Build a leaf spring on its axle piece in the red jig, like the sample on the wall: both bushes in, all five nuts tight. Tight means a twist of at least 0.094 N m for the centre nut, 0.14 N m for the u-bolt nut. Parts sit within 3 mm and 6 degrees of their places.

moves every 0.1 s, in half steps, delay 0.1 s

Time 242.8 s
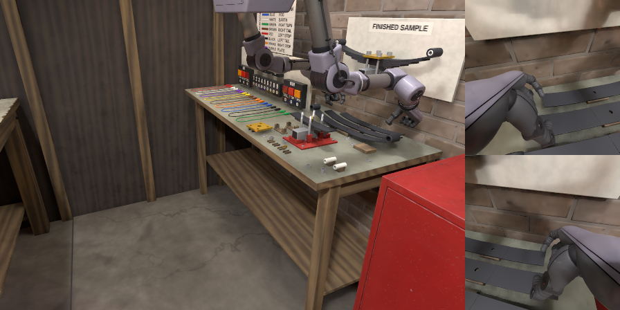C525 R668608553477585547595508531033t515514613i524579615m505544574r489540565l473538559e581546499 L633610628521585452414492449033t515486613i524421615m505457574r489460566l473462559e536545598

R539540524t500501500i500499500 L552538504496500495500t500499500i500501500
R514530511t500506499i499494499m500500497r500500498l500500498 L523524500t500494499i499506498m500500498r500500498l500500498
R504516505500500500500t500499499i500500499m500499500r500500501l500500499 L512512500t500500499i500499499m500500501r500500501l500501500
Rt500503499i500498499m500500499r500500499 Lt500500499i500500499m500500501r500500501l500500501
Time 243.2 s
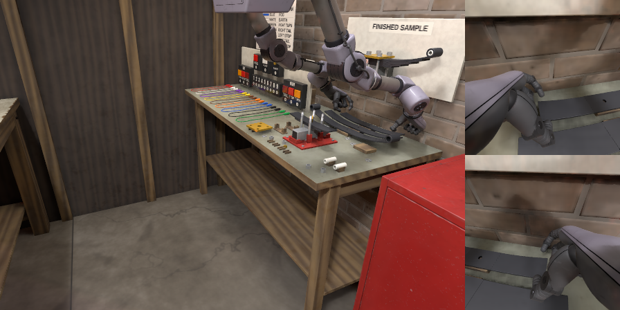C525 R673614556477584549595508530028t515517613i523576614m505544573r489540565l473538559e590541503 L640615629522584450414493449028t515483613i523424614m505457573r489460565l473462558e546539602

R501502498t501505499i500495499m500500497r500500497l500500498 Lt500497499i500503499m500500499r500500499l500500499
R498502499t500498499i500502499m500500501r500500501l500500501 L501500498t500502499i500499499m500499500r500500501l500499500
Rm500500502r500500502 Lm500500501r500500501
R499500502 Lm500500501r500500501l500500501
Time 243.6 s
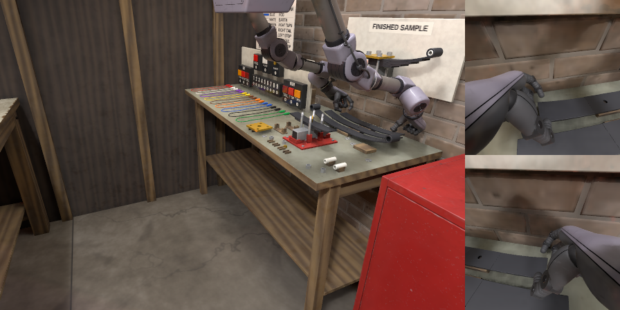C525 R673615556477584549595508530030t516516611i524578613m505543573r489540565l473538559e590541503 L641615629522584450414493449031t515485612i524422613m505456574r489460566l473462559e546539602

hold
L500500500
hold
R500502500 L501502498
R499512502501500498500 L501510498
R498524503 L502520497500498500500
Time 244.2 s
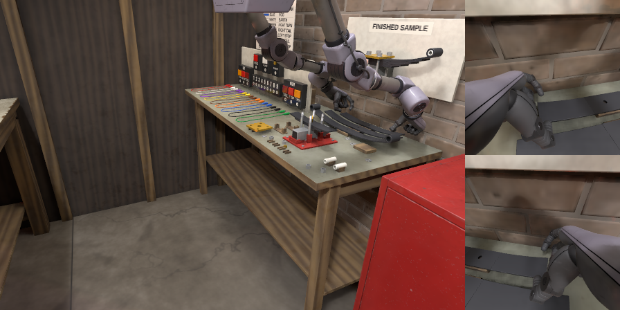C525 R673615556477584549595508530033t515514611i524580613m505543574r489540566l473538560e590540503 L641615629522584450414493449033t515487611i524421613m505456574r489460566l473462559e546539602

R498530503501502498500 L505526496
R499526502 L505526496
R500518500 L503518499
hold
